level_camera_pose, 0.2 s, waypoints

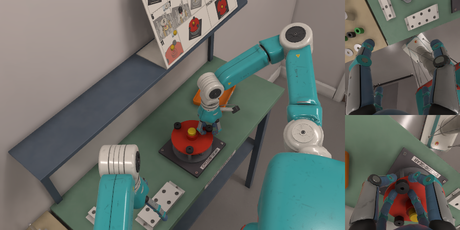R 80 1004 773, 1 100 -1, -77 0 -64, 34, tips 0 -24 124, 24 0 123, 0 23 123, -24 0 123. L -131 777 359, 0 100 0, 27 0 96, 126, tips 0 73 123, 73 0 123, 0 -73 123, -73 0 123. Camera 1100, -4 77 64, 100 5 0
R520751443501600499423500436034t500500500i500500500m500500500r500500500 L467694340500600500527500596126t500500500i500500500m500500500r500500500

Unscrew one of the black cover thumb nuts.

R520751443501600499418500443034
